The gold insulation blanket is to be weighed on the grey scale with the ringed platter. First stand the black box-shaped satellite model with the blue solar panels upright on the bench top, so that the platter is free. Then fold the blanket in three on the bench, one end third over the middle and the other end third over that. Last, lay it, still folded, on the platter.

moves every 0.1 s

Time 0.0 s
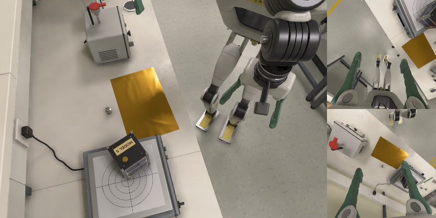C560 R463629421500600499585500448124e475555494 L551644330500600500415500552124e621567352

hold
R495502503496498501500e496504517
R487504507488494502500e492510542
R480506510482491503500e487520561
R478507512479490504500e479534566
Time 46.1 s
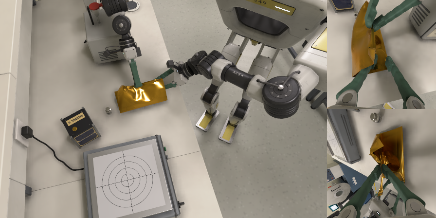C560 R467718403519578440476563574001e438633520 L484734415423564502503500600026e585660350

hold
hold
hold
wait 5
R499501501 L506498500e501496497
R498503503501500501500 L513494500e504494493
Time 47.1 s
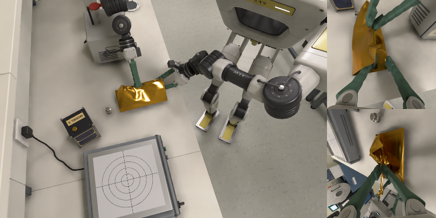C560 R467719403519578440476563574001e438633520 L485734415423564502503500600026e585659350

R498507506503500501500 L521490500e509495489
R497512509505500502500 L528488500e513496487
R496517511506500502500 L532486500e514496486
R496521511506500502500 L531485501e513495487
R496523510506500502500 L526486501e510495490
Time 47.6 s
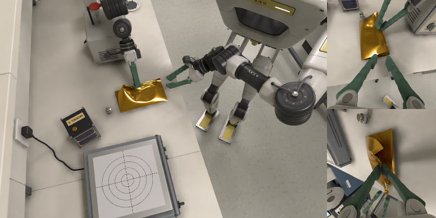C560 R465727408517584448474555579001e438634518 L501726414423564502503500600026e591657343

R497522507505500502500 L520486500e506494494
R498519505504500502500e498506491 L513489500
R499513502503500502500 L508492500
R500507502502500501500
L501499500
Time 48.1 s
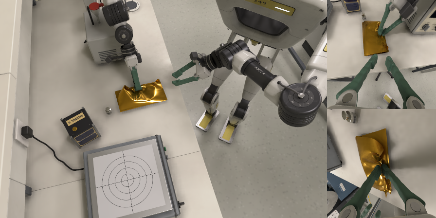C560 R465734410515587453472550582001e436635513 L506722414423564502503500600026e593655341

R499500500
hold
R500500499
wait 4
R500500500500500500517
hold
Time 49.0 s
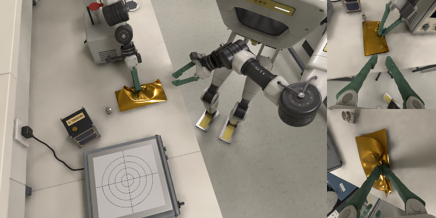C560 R464734410515587453473550582003e436635513 L506722414423564502503500600026e593655341

hold
hold
hold
hold
hold
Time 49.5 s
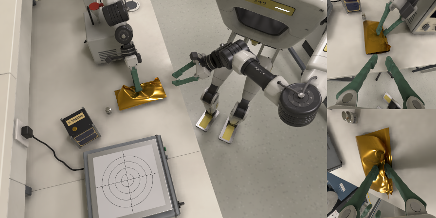C560 R464734410515587453473550582018e436635513 L506722414423564502503500600026e593655341

R499491504
R498482508501500499505
R499480505505499498500
R501484500510498497500
R503488494515497495497
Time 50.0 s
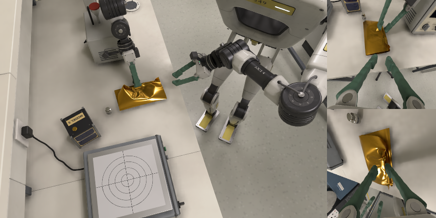C560 R464726412519590461473543586023e436632512 L506722414423564502503500600026e593655341

R504491491518497494496
R505493490519497494500
R506493490519497494500e502480438
R506493489519496494500
R506492488519496494500
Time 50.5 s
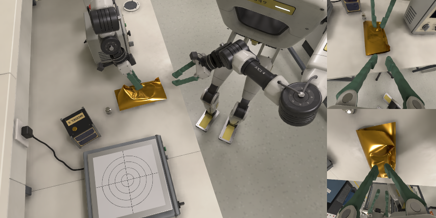C560 R467722406533594494471516594019e434623483 L506722414423564502503500600026e593654341

R506494489518497495500
R505494490515498495500
R503496494509498497500
L500500501
R500500501501500500500
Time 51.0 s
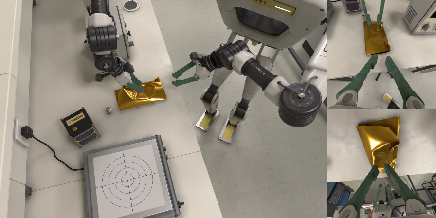C560 R469720403538591512469500595019e439620461 L506722414423564502503500600026e593655341

R500500501 L500500501
hold
R498501500499500501503
R489503501498501504500
R479506503497502508507
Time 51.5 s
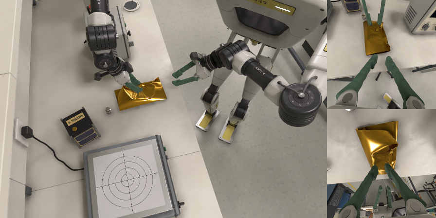C560 R465721403535593511470500595025e438620462 L506722414423564502503500600026e593655341

R472509504497502511500
R470512504496502512500e498497512
R475514502497502509500
R482515501498501506500
R489516500
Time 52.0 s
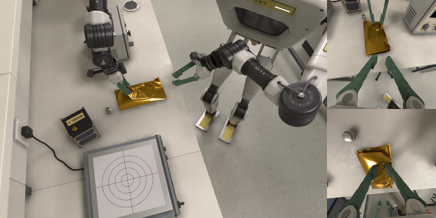C560 R453728405520598506472500596026e437620467 L506722414423564502503500600026e593655341

R494518500500500501505
R496518499
R497516499
R499510500
R500504500499500501496
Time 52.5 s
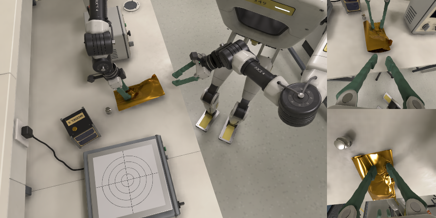C560 R451735405520598506472500596031e437624465 L506722414423564502503500600026e593655341

hold
hold
hold
hold
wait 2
R501491501
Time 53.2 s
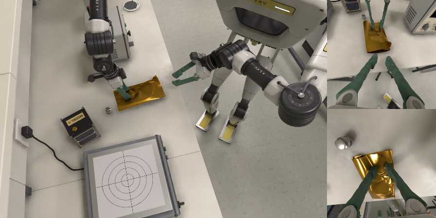C560 R451735405519598505472500596027e437624465 L506722414423564502503500600026e593655341

R504483501500501499497
R510481501501500497500
R516485501502500495493
R523492500503500491500
R526499500504500489496e503502490
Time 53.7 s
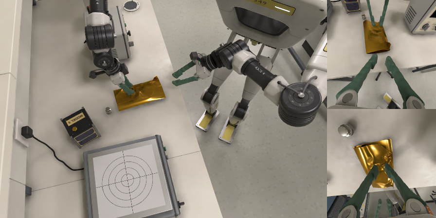C560 R458727405527596507473501596020e437622466 L506722414423564502503500600026e593655341

R525502500504500489500
R521502499503500491500
R513501500
R505500500500500498500
hold
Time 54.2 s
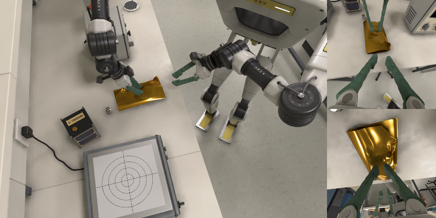C560 R467728405538592511473500596016e438624463 L506722414423564502503500600026e593655341

hold
R501506500
R502512501
R502514502
R502512501
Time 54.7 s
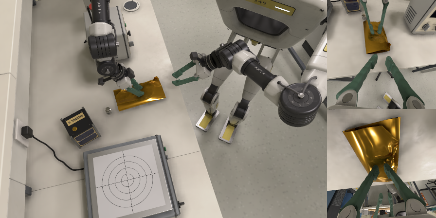C560 R468732405539591511473500596016e438626462 L506722414423564502503500600026e593655341

R501508500
hold
hold
hold
R500501500
R500503500
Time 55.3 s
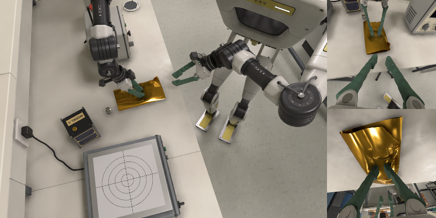C560 R468734405539592510473500596016e438628462 L506722414423564502503500600026e593655341

R500505500
R500506500
R500506500
R500500500
hold
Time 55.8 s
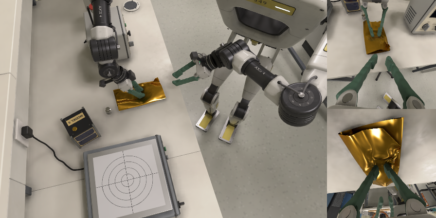C560 R468735405539592511473500596016e438628462 L506722414423564502503500600026e593655341

hold
hold
hold
hold
hold
R500502500501500500500
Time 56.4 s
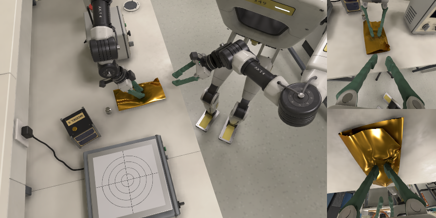C560 R468735405539592511473500596016e438628462 L506722414423564502503500600026e593655341

R500503500501500500494
hold
R500504501500500500494
hold
R500503501
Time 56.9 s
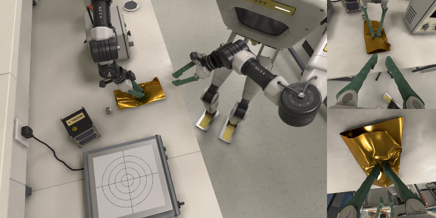C560 R468736405539592511473500596010e438628461 L506722414423564502503500600026e593655341

R500503501501500499497
R500503501501500499497
R500503500
hold
R500503501500499500495
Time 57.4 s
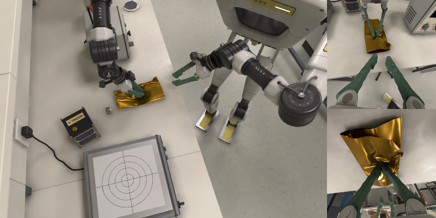C560 R468736405540591511473500596003e438629461 L506722414423564502503500600026e593655341

hold
R500503500
hold
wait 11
R500502500
R500494500
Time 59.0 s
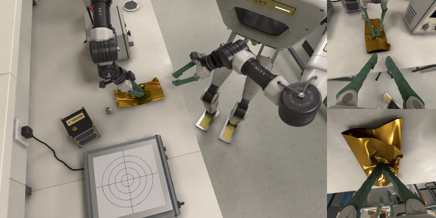C560 R468736405539591512472500596001e438629461 L506722414423564502503500600026e593655341

R500485500
R500478500
R501476501
R501476500
R500478500
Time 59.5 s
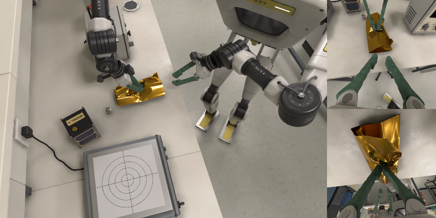C560 R468725405539591511472500596001e438623463 L506722414423564502503500600026e593655341

R499486499
hold
hold
hold
hold
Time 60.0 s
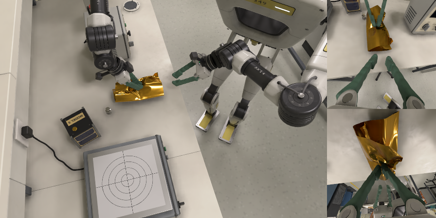C560 R468722405539591512472500596001e438622464 L506722414423564502503500600026e593655341

hold
hold
hold
hold
hold
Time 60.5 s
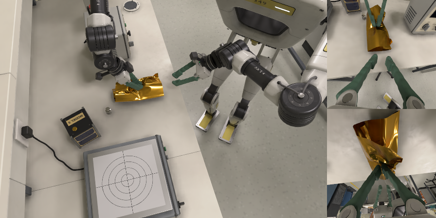C560 R468722405540591512472500596001e438622464 L506722414423564502503500600026e593655341

hold
R500494500
R500488500
R500485500
R501487501e500490502
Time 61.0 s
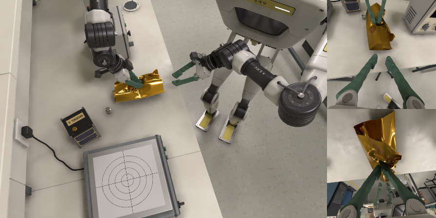C560 R468717405539591512472500596001e438620465 L506722414423564502503500600026e593655341

R500492500
hold
R500500500
hold
hold
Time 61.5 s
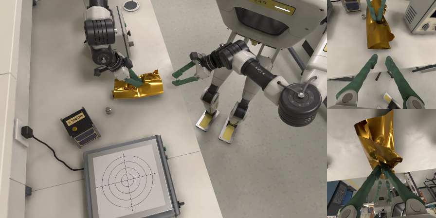C560 R468715405539591512472500596001e438618465 L506722414423564502503500600026e593655341

hold
hold
hold
hold
hold
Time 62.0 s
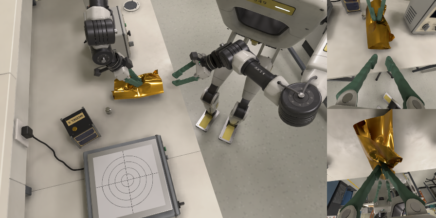C560 R468715405539591512472500596001e438618465 L506722414423564502503500600026e593655341

hold
hold
R501509499
R501518497
R501523497
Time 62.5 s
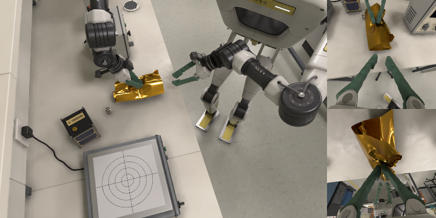C560 R468719405540591512472500596001e438620463 L506722414423564502503500600026e593655341

R500523496
R501521498
R501519499
R500516498
R500515499
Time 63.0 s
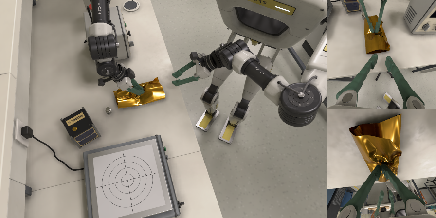C560 R469730403540591512472499596001e438626460 L506722414423564502503500600026e593655341

R500514500
R500513500
R500507500499501501500
hold
R500500500500500500500
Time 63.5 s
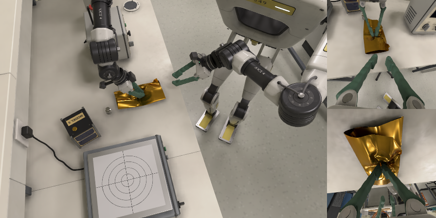C560 R469735403539591511473500596001e438629460 L506722414423564502503500600026e593655341

R500500500
hold
hold
hold
hold
hold
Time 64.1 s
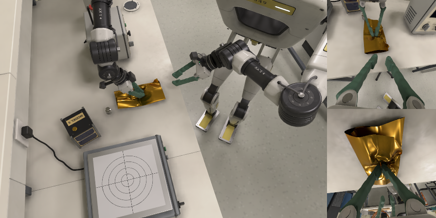C560 R469735403539591511473500596001e438629460 L506722414423564502503500600026e593655341

hold
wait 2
R500502500
R500503500500500500514
R500502500500500500508
hold
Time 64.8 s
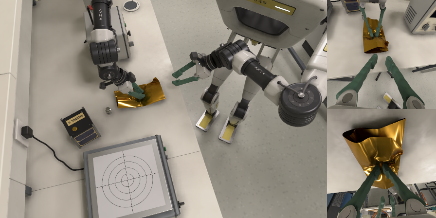C560 R469735403539591511473500596010e438629459 L506722414423564502503500600026e593655341

hold
hold
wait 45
R500500500500500500509
hold
hold
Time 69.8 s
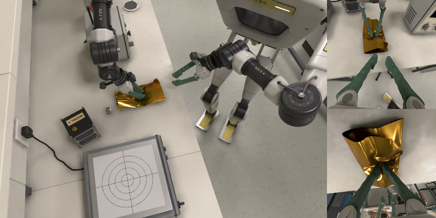C560 R469735403539591511473500596012e438629460 L506722414423564502503500600026e593655341

hold
hold
hold
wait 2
R500492500e500492500
R500484500500500500503
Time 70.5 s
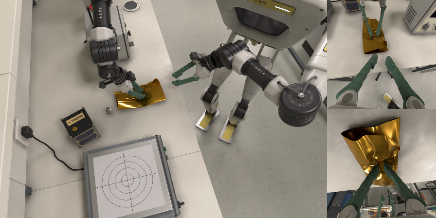C560 R469733403539591511473500596017e438628460 L506722414423564502503500600026e593655341

R498480504500500501500
R497482510500500501508
R493487516499500502500
R491494522499500503503
R491498522499500504500
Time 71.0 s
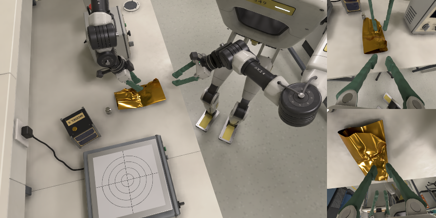C560 R466726411535593510473500596028e436623469 L506722414423564502503500600026e593655341

R492499519
R496499511500500502500
R499500504
hold
hold
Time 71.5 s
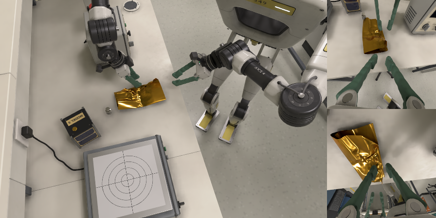C560 R464726415533594510473500596028e435623474 L506722414423564502503500600026e593655341

R494499492500500501500 L490498497
R488497485499500502500 L480497493
R484496479499500503500 L474496490
R483496477499500504500e506492481 L471495490e492492504
R483495477499500504500e507491480 L470494490e491491505
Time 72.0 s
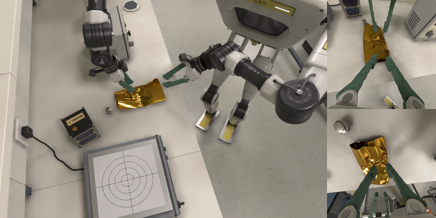C560 R457725406528595508473500596028e437621468 L494720410424564502503500600026e591653342

R483496478499500504500 L471495490e492494506
R484501480499500504500 L475500492e493499507
R487507484499500504500 L480508493e495503505
R492511490 L488514496e497507504
R495514496 L496518498e500510503
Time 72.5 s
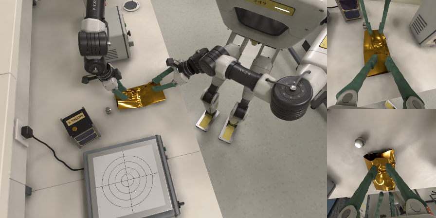C560 R450727398524597508473499596028e439621459 L483724407424565502503500600026e588653345

R497516499 L500519500e501511503
R498516499 L500520500e502512502
R499515499 L500519500e501511502
R499514499 L500517499e501508502
R499508500 L500510500e500505502
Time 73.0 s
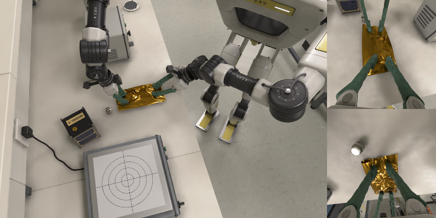C560 R449735397523597507473499596028e440625457 L483734407423564502503500600026e588658346

Le500502501
hold
hold
hold
R501492500 L506491500
R503483502 L513480500
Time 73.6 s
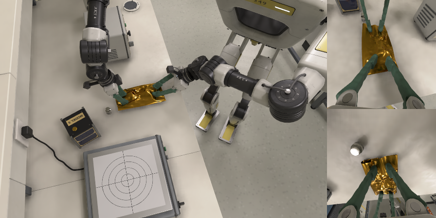C560 R449734398523597507473499596028e440625457 L484733407423564502503500600026e589658346

R508480506500500499500 L520474500e508486489
R513483511500499498500 L526475501500500498500e508484489
R516491518501499497500 L533475500500500496500e509482488
R517498522502500496500 L539475501500501495500e509479488
R518502524502500495500 L543476501500501495500e508475489
